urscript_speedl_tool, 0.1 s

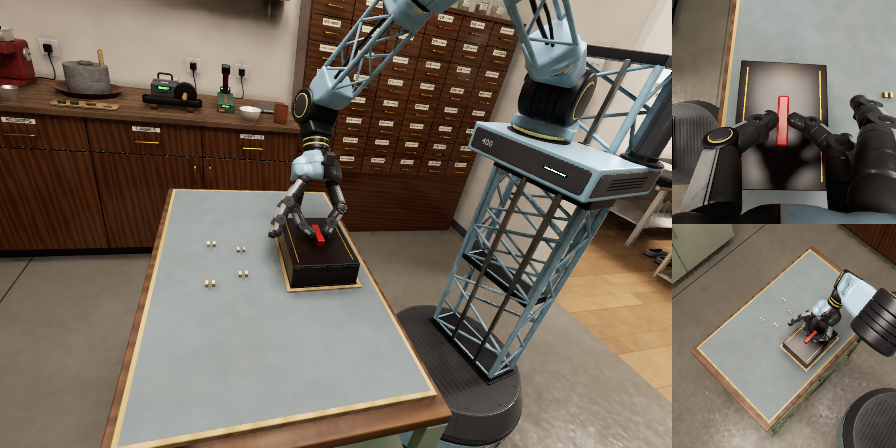R 21 401 682, 15 81 -57, -96 -1 -27, 10, tips 0 -19 175, 30 95 176, 0 14 177, -30 95 176. Camera 497, 8 49 87, 99 -16 0

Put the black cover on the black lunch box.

speedl(in_tool([-0.005, 0.001, 0.006, 0.00, 0.00, 0.00]), a=5)
rq_move(255)
set_thumb([0.000, -0.089, 0.037])
set_index([0.000, 0.000, 0.000])
set_middle([0.000, 0.123, 0.058])
set_ring([0.000, 0.000, 0.000])
